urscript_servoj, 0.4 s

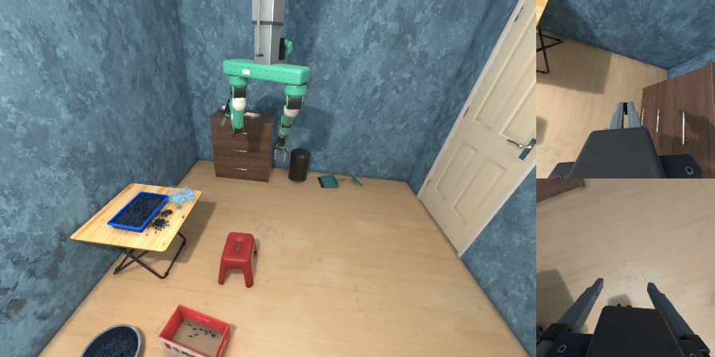R joints -32 41 14 0 -55 32, 336 11 639, 0 0 -100, 0 -100 0, 80. L joints 47 10 127 159 112 -108, 191 518 898, 2 50 -87, 76 56 34, 6. Torso joints 256. Base. Camera -1279 -718 1587, 74 38 -55, 49 -87 5
servoj([-0.5600, 0.7105, 0.2501, -0.0005, -0.9614, 0.5602]) # right
rq_move(0) # right
servoj([0.8134, 0.1760, 2.2148, 2.7748, 1.9564, -1.8929]) # left
rq_move(235) # left
set_torso([0.256])
set_base([0.000, 0.000, 0.0000])

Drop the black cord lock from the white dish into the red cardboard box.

servoj([-0.5598, 0.7100, 0.2509, -0.0001, -0.9604, 0.5598]) # right
servoj([0.8127, 0.1764, 2.2141, 2.7737, 1.9561, -1.8924]) # left
rq_move(243) # left
set_base([-0.124, -0.036, 0.0699])
